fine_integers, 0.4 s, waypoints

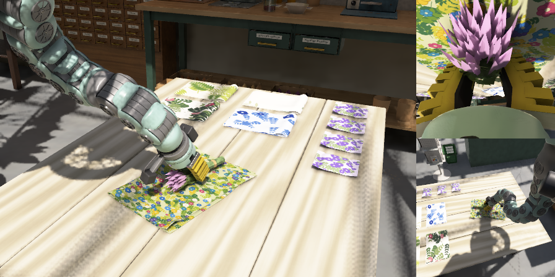R 521 -31 36, 50 30 -81, -51 86 0, 27. Camera 233 -797 513, 35 83 -44, 92 -39 2
52114,-3084,3564,-6626,24436,2199,2742

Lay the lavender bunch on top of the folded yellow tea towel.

52119,-3095,3315,-6612,24465,2158,1685
